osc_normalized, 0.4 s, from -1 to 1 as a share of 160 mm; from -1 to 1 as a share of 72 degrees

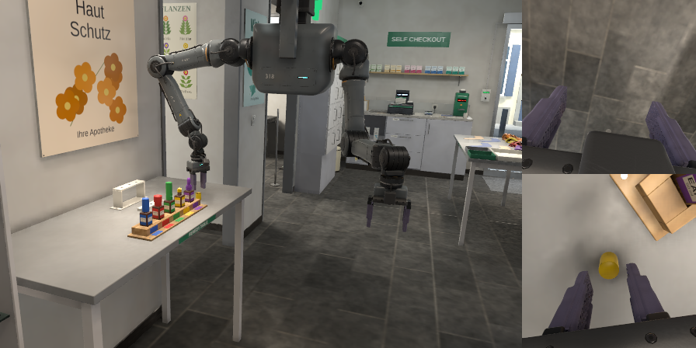R 37 -407 945, 0 0 -100, 85 -53 0, 40. L 465 420 1026, 0 0 -100, 0 -100 0, 94. Base. Camera 1745 386 1473, -93 -27 -24, -29 96 3

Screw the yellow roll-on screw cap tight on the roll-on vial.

[0.002, 0.005, -0.145, 0.000, 0.000, 0.000, 0.14, 0.000, 0.000, 0.000, 0.000, 0.000, 0.000, -1.00, 0.000, 0.000, 0.000]
